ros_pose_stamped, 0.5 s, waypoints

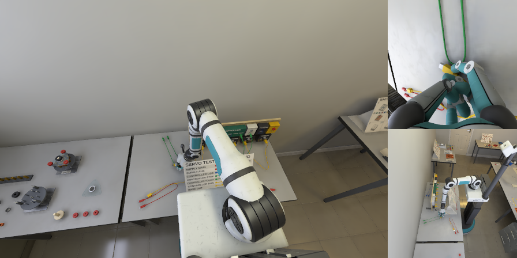R 487 228 818, 10 50 -86, -70 -58 -42, 23, tips 0 33 86, 12 -7 145, -6 -11 125, -10 9 144, 18 6 101. Base. Camera 16 178 1875, 59 -9 -80, -14 -99 0
pose: {position: {x: 0.4869, y: 0.2283, z: 0.8180}, orientation: {x: -0.886, y: 0.379, z: 0.057, w: 0.259}}
gripper: {position: 0.0228}
thumb: {thumb_x: 0.0000, thumb_y: 0.0327, thumb_z: 0.0858}
index: {index_x: 0.0116, index_y: -0.0073, index_z: 0.1446}
middle: {middle_x: -0.0055, middle_y: -0.0106, middle_z: 0.1247}
ring: {ring_x: -0.0102, ring_y: 0.0090, ring_z: 0.1445}
little: {little_x: 0.0184, little_y: 0.0061, little_z: 0.1013}
base: {forward: 0.0000, left: 0.0000, turn_left: 0.000}

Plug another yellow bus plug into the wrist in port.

pose: {position: {x: 0.4872, y: 0.2256, z: 0.8609}, orientation: {x: -0.883, y: 0.384, z: 0.062, w: 0.264}}
gripper: {position: 0.0221}
thumb: {thumb_x: 0.0000, thumb_y: 0.0280, thumb_z: 0.0999}
index: {index_x: -0.0047, index_y: 0.0029, index_z: 0.1325}
middle: {middle_x: -0.0149, middle_y: -0.0195, middle_z: 0.1065}
ring: {ring_x: 0.0038, ring_y: -0.0030, ring_z: 0.1325}
little: {little_x: 0.0205, little_y: 0.0072, little_z: 0.0905}
base: {forward: 0.0001, left: 0.0000, turn_left: 0.000}
